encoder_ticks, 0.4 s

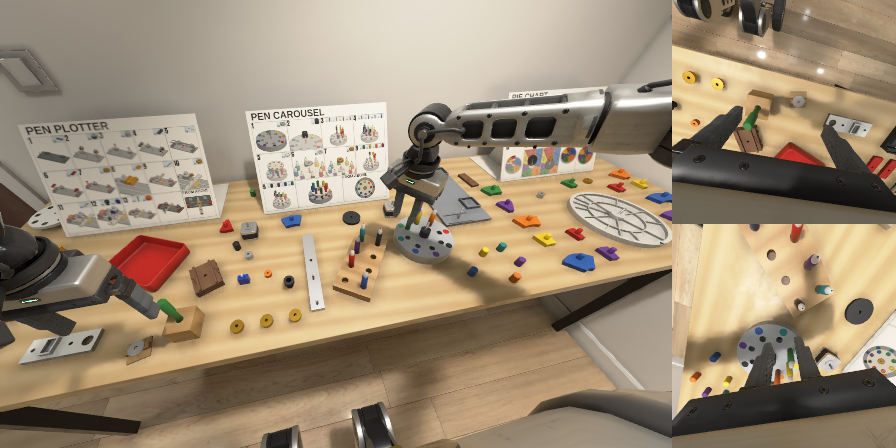R joints 103 49 -115 96 -83 75 -84, 470 -259 906, 0 0 -100, 79 62 0, 29. L joints 106 77 -111 128 -91 83 -129, 331 297 922, 0 0 -100, 0 100 0, 110. Torso joints 394. Base. Head -12 45. Camera 119 -17 1269, 69 -15 -71, -21 -98 0
3225,2610,744,3139,1105,2900,1089,29,3251,2920,786,3510,1016,2996,584,110,394,0,0,2048,1911,2561

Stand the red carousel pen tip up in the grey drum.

3231,2502,752,3220,1111,2879,1150,29,3252,2920,786,3510,1017,2997,584,110,393,0,0,2048,1911,2561
